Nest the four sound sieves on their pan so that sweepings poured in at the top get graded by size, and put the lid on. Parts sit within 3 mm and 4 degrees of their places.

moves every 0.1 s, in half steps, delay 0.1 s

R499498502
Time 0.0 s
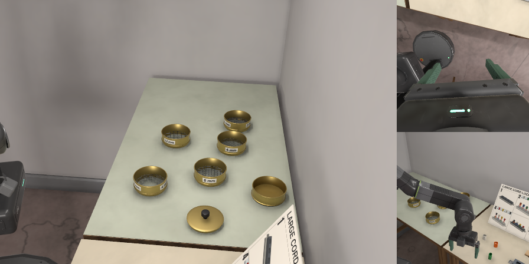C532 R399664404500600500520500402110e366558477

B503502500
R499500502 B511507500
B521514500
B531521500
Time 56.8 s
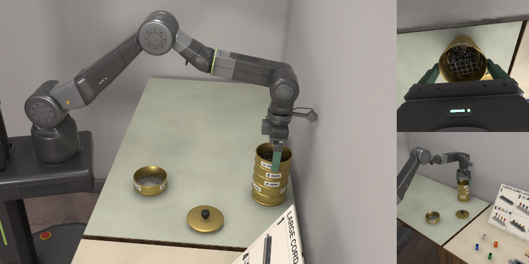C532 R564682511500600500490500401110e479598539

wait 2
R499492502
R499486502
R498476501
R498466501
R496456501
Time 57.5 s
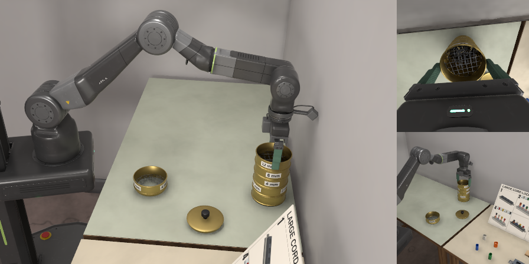C532 R565680511500600500490500401110e479597539

R488450497
R469452485
R447462475500500500491
R429480463
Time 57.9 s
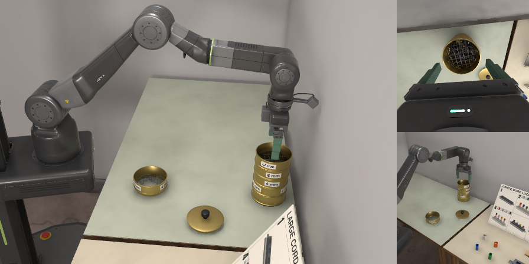C532 R562670509500600500490500401110e475593539

R417498456500500500479
R412508450
R413514448500500500480
R416526453
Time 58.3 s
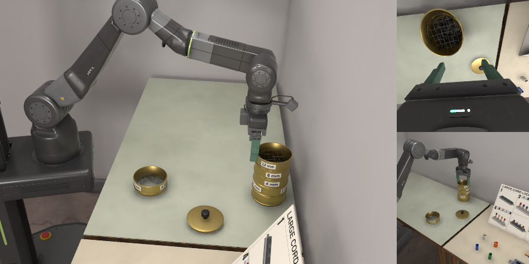C532 R545669500501600500490500401089e463581535

R420540459498500501489
R426548460
R432552462500500500490
R441554467
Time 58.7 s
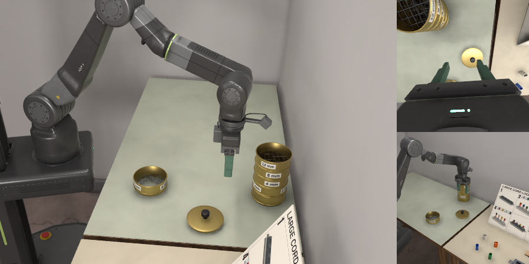C532 R527677489500600499490499401067e456576530

R451556474
R462560481
R473564486
R484562491
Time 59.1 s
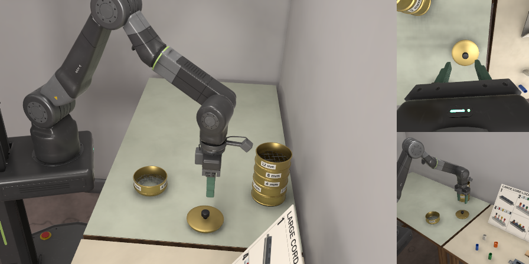C532 R517690483500600500490500400057e455577526

R490556497500500500503
R494548500
R496544501
R498538499498500499495
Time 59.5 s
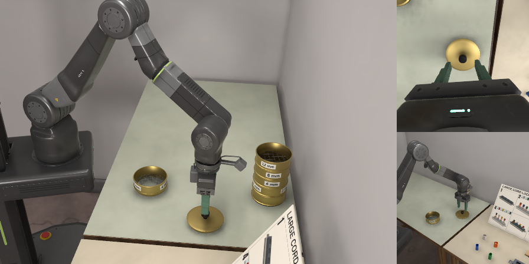C532 R514703482500600500490500400060e460582522

R498532499
R499524502
R498520501500500500505
R498514501
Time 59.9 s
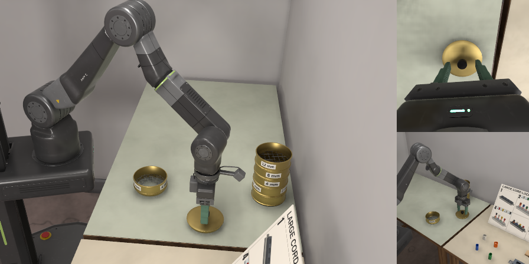C532 R514711481500600500490500400054e464585521

R498508501
hold
hold
hold
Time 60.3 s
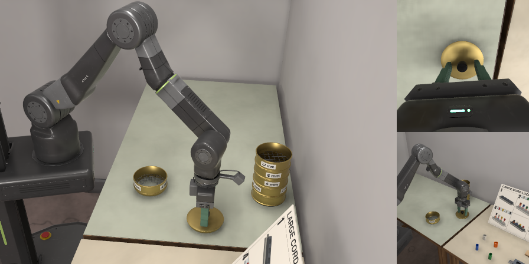C532 R514714481500600500490500400055e465587520

R501500502500500500486
R503502503500500500460
R501502502500500500460
R498500501500500500460
R498498501500500500460
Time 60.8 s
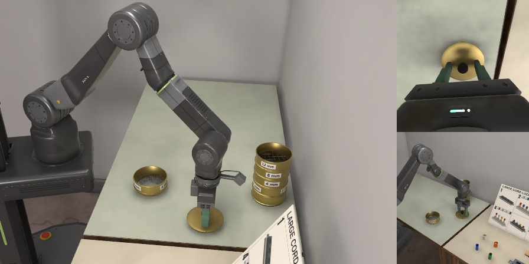C532 R515714482500600500490500400053e465587520

R498498501500500500468
hold
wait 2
R499494502
R499486502
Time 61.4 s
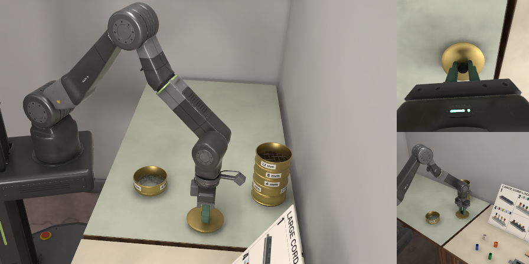C532 R515714482500600500490500400022e465587520

R498476501
R498466501
R498456499
R498446499
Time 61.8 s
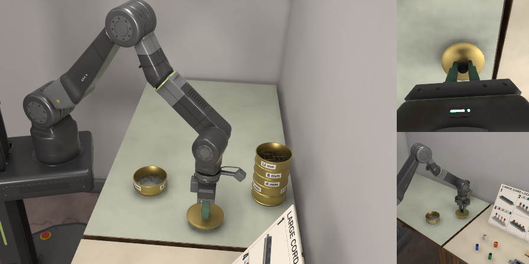C532 R515710482500600500490500400022e463585521

R502436501
R505428504
R512420510
R521414514
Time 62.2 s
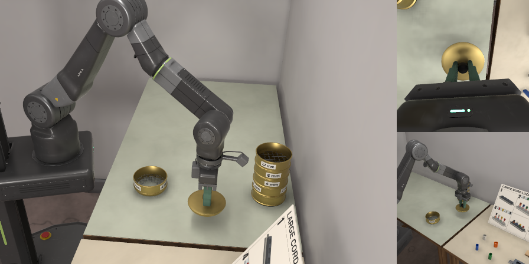C532 R516696482500600500490500400022e457579524

R529412521
R535414524
R546422530
R555428534
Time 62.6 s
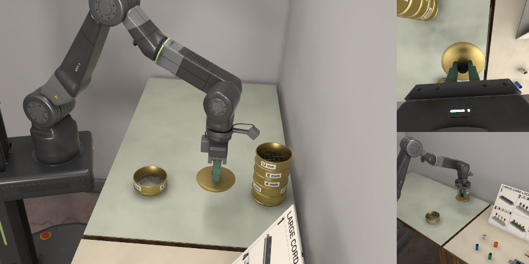C532 R522678486500600500490500400022e453575529

R562442536
R564454539
R563470541
R563482541
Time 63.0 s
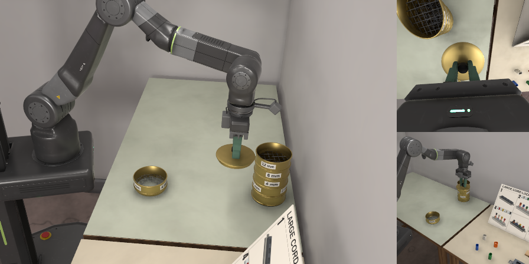C532 R536665493499600500490500401022e457577533

R559492540
R556496539
R551496533
R547498532
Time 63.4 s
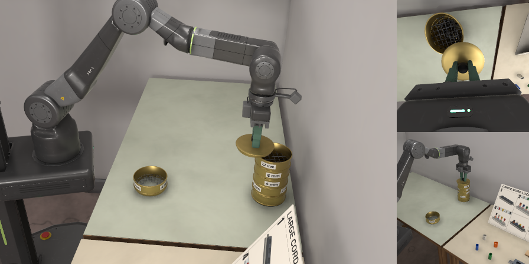C532 R550663502499600500490500400022e466583536

R542502529
R538506525
R532512519
R522518517
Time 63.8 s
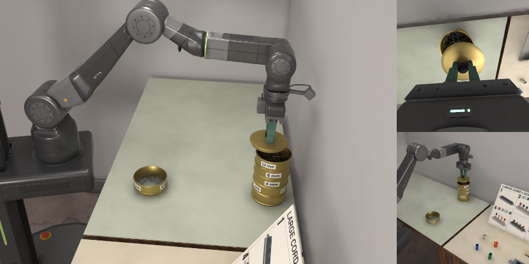C532 R560663508500600500490500400022e473590538

R513520512
R508520509
R503516505
R501514504
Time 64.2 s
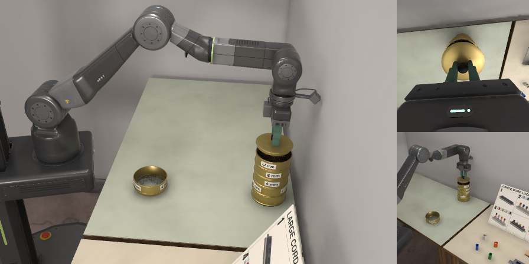C532 R564668511500600500490500400022e477595539

R499508502
R498504501
R498500501
R498498501
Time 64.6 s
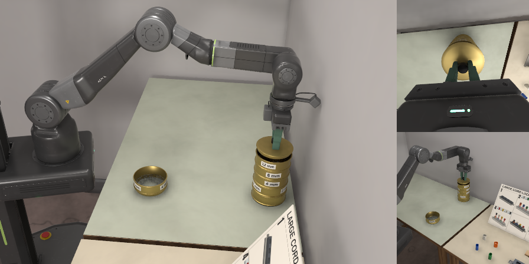C532 R564671511500600500490500400022e478595539

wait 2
R498498501
R498502501
R499504502
R499506502
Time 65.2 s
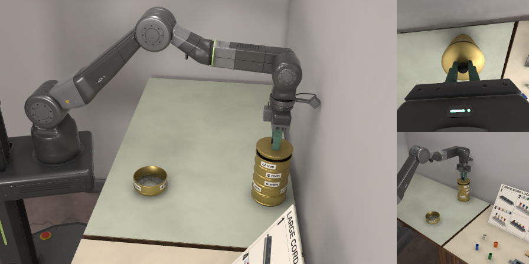C532 R564672511500600500490500400022e478595539

R499506502
R498506501
R498506501
R498506501
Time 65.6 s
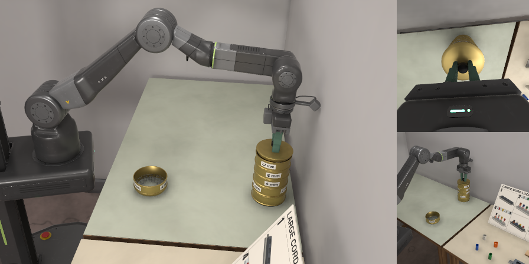C532 R565673511500600500490500400022e478596539

R498506501
R498506501
R498504501
R496502501
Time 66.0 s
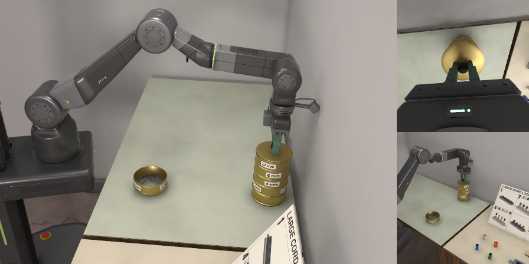C532 R565675511500600500490500400022e479597539

R496500501
R498502501
hold
hold
R498502501501500498538
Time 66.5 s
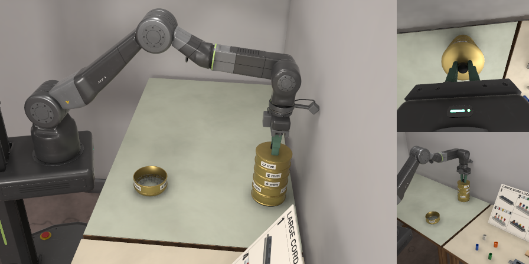C532 R564676511500600500490500400022e479597539

hold
R498502501500500500500
hold
hold
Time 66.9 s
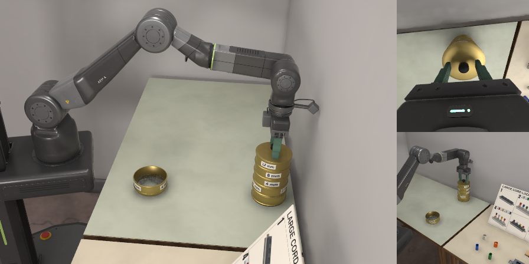C532 R564676511500600500490500400060e478596539

hold
R499500502
R498494501
R498484499500500500507
R498472499
R498462501500500500515
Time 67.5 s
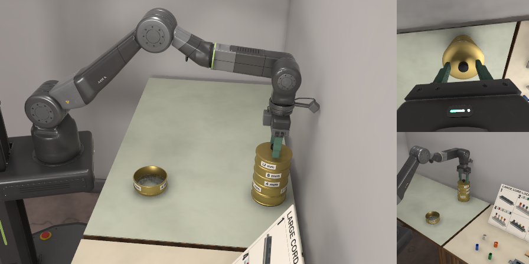C532 R564674511500600500490500400060e478596539

R495454503
R486446504500500500511
R473440509
R451444511500500500515
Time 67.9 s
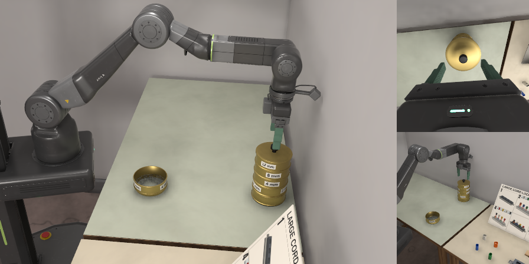C532 R563664511500600500490500400086e476593540

R428458513
R413472515500500500508
R408482516
R413486515
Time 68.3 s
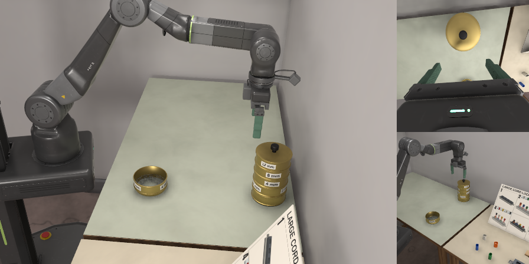C532 R547656514500600500490500400110e462579542

R423488515
R434490514
R440492512
R449492511500500500500
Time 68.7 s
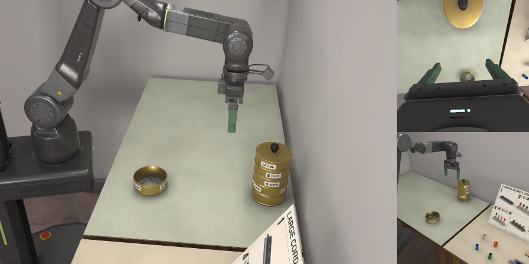C532 R531654517500600500490500400110e448569544

R460492509
R471496508
R480498505
R489496503
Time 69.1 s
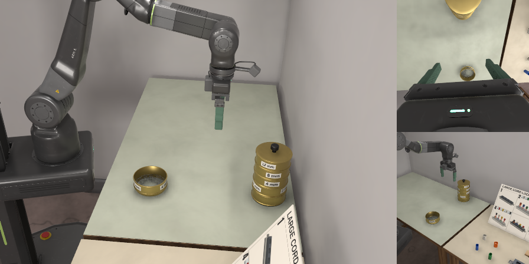C532 R523653518500600500490500400110e440564545

hold
hold
R498500501
hold
hold
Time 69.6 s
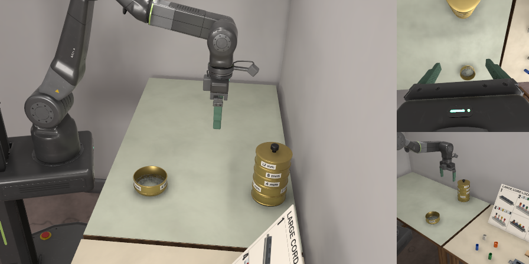C532 R522652519500600500490500400110e439564545

hold
hold
hold
hold
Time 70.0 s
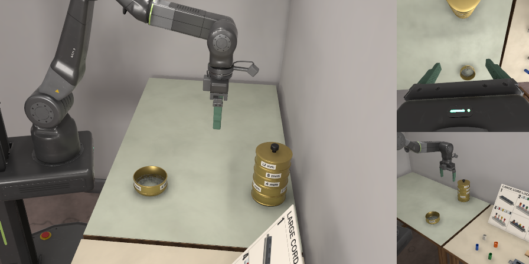C532 R522653519500600500490500400110e439564545

hold
hold
hold
hold
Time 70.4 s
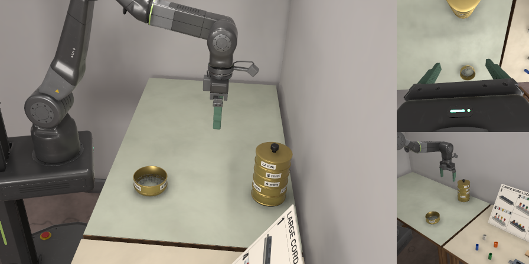C532 R522653519500600500490500400110e439564545

done
